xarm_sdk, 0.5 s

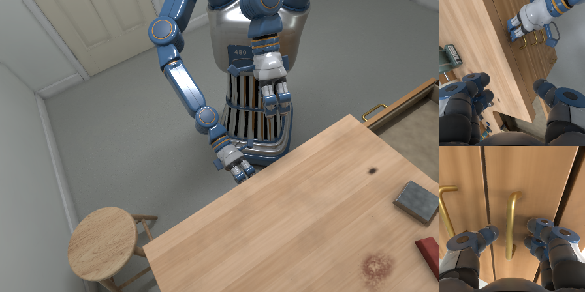R 707 72 48, 67 66 -34, 24 24 94, 38, tips 0 -30 116, 15 31 118, -16 30 118. L 583 115 253, 54 22 -81, -75 -30 -58, 60, tips 0 42 116, 15 -40 118, -15 -40 118. Camera 976 132 705, -49 -21 -85, -22 97 -11
right.set_servo_cartesian([707.0, 72.3, 48.2, 109.8, -0.1, 134.8])
right.set_gripper_position(281)
right.move_thumb(0.0, -30.1, 116.2)
right.move_index(15.3, 30.6, 117.7)
right.move_middle(-15.7, 30.2, 118.0)
left.set_servo_cartesian([583.0, 115.4, 252.7, -144.4, -0.1, -68.1])
left.set_gripper_position(444)
left.move_thumb(0.0, 42.1, 115.6)
left.move_index(15.4, -40.5, 117.9)
left.move_middle(-15.1, -40.2, 117.7)

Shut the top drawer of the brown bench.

right.set_servo_cartesian([650.8, 14.4, 78.5, 110.1, -0.1, 134.9])
right.set_gripper_position(430)
right.move_thumb(0.0, -41.5, 116.2)
right.move_index(15.3, 40.2, 117.2)
right.move_middle(-15.7, 40.1, 117.8)
left.set_servo_cartesian([582.6, 115.3, 252.9, -144.4, -0.1, -68.1])
left.move_thumb(0.0, 42.4, 116.4)
left.move_index(15.4, -40.6, 117.8)
left.move_middle(-15.1, -39.5, 117.6)
